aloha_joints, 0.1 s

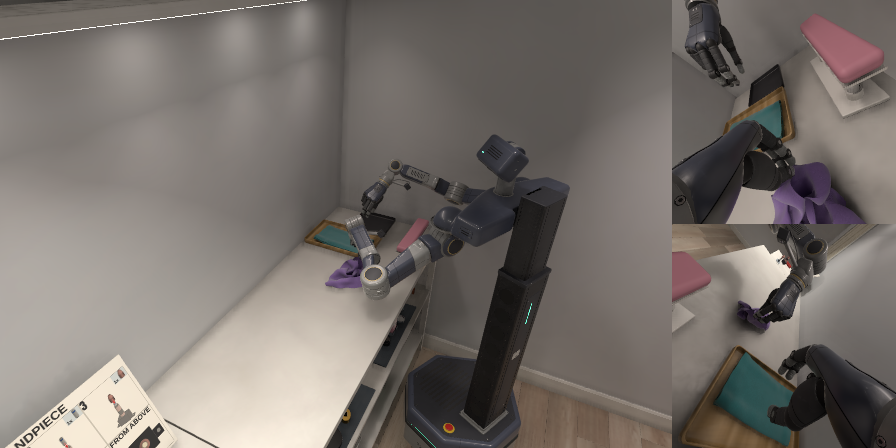R joints -2 80 -51 39 91 -79 -79, 604 101 173, 22 19 -96, -32 94 11, 46, tips 15 16 125, 24 77 125, 6 77 125, -10 40 67, -21 39 60. L joints 77 73 -85 101 91 -66 -31, 455 270 88, -1 1 -100, -63 77 2, 0, tips 15 -39 125, 24 -50 125, 6 -50 126, -10 -43 56, -22 -42 51. Torso joints 522. Base. Camera -732 1343 1179, 68 -53 -51, -61 -80 2
[1.341, 1.266, -1.481, 1.761, 1.595, -1.158, -0.544, 0.00, 0.015, -0.039, 0.125, 0.024, -0.050, 0.125, 0.006, -0.050, 0.126, -0.010, -0.043, 0.056, -0.022, -0.042, 0.051, -0.043, 1.392, -0.895, 0.687, 1.586, -1.374, -1.375, 0.48, 0.015, 0.016, 0.125, 0.024, 0.077, 0.125, 0.006, 0.077, 0.125, -0.010, 0.040, 0.067, -0.021, 0.039, 0.060, 0.522, 0.000, 0.000, 0.000]

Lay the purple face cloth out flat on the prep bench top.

[1.349, 1.289, -1.447, 1.768, 1.624, -1.190, -0.539, 0.00, 0.016, -0.051, 0.121, 0.022, -0.046, 0.124, 0.006, -0.043, 0.123, -0.010, -0.044, 0.055, -0.021, -0.041, 0.051, -0.043, 1.392, -0.895, 0.687, 1.586, -1.373, -1.375, 0.48, 0.015, 0.016, 0.125, 0.024, 0.077, 0.126, 0.006, 0.077, 0.125, -0.010, 0.039, 0.066, -0.021, 0.040, 0.059, 0.522, 0.000, 0.000, 0.000]
